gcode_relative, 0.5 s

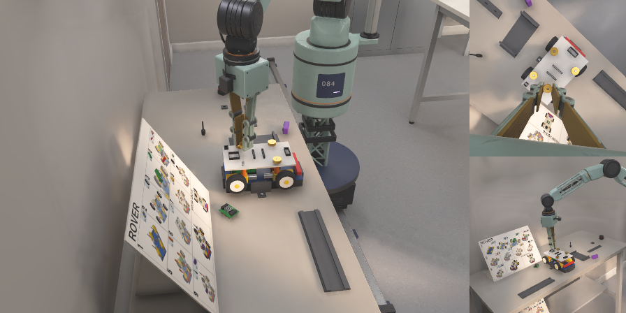R 869 -477 156, -2 1 -100, 83 55 -1, 23. Base. Camera 1847 -574 798, -81 6 -58, 9 100 -3

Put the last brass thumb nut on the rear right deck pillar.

G91 G1 X27.2 Y-4.6 Z-14.1 A-0.3 B-0.2 C8.5 S10.9
